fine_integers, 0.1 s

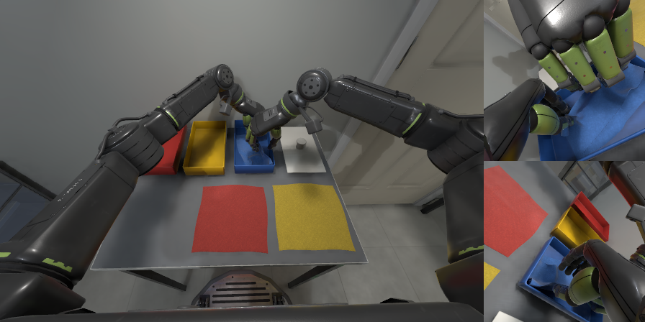R 488 -79 83, 10 -5 -99, 0 100 -5, 24, tips 15 27 124, 21 67 126, 4 66 125, -13 67 122, -28 69 109. L 592 -57 45, 4 0 -100, 0 100 0, 0, tips 16 -39 126, 22 -52 126, 4 -48 126, -12 -47 122, -28 -49 109. Base. Camera 100 -3 488, 63 -2 -77, -3 -100 0
48798,-7923,8264,-99,30371,-735,2409,1518,2731,12442,2092,6680,12578,419,6600,12527,-1271,6701,12156,-2808,6874,10915,59204,-5729,4471,62,31035,33,0,1610,-3856,12570,2218,-5176,12613,432,-4837,12637,-1234,-4708,12154,-2766,-4878,10899,0,0,0

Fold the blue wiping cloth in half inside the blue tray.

48806,-7844,7649,-121,30378,-1119,2404,1514,2737,12437,2076,6754,12586,418,6610,12527,-1268,6708,12153,-2800,6882,10913,59217,-5709,4462,60,31038,32,0,1736,-6145,11700,2011,-3930,12187,413,-4247,12338,-1234,-4701,12154,-2702,-4846,10894,-3,-21,-3
